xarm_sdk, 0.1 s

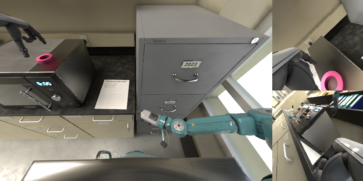R 329 -17 933, 30 48 -82, 44 69 57, 0, tips 21 44 81, 17 48 125, 6 43 75. L 528 441 1256, 1 0 -100, -100 0 -1, 72, tips 15 12 123, 15 -105 123, 6 -44 77. Camera 116 -1 1450, 63 -1 -78, -2 -100 0
right.set_servo_cartesian([329.0, -17.5, 933.3, 145.2, -0.1, 147.8])
right.set_gripper_position(0)
right.move_thumb(21.2, 44.4, 80.7)
right.move_index(17.1, 48.4, 124.7)
right.move_middle(6.1, 43.4, 74.6)
left.set_servo_cartesian([528.0, 441.1, 1256.4, -179.6, 0.0, -90.0])
left.set_gripper_position(633)
left.move_thumb(14.9, 11.9, 123.1)
left.move_index(15.4, -104.9, 123.4)
left.move_middle(5.9, -44.3, 76.9)

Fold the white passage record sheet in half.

right.move_thumb(21.4, 44.5, 80.9)
right.move_index(16.9, 48.2, 124.8)
right.move_middle(6.0, 43.8, 74.7)
left.set_servo_cartesian([528.1, 441.1, 1256.6, -179.6, 0.0, -90.0])
left.set_gripper_position(630)
left.move_thumb(15.0, 11.9, 123.1)
left.move_index(15.4, -105.7, 123.5)
left.move_middle(6.0, -44.1, 75.4)
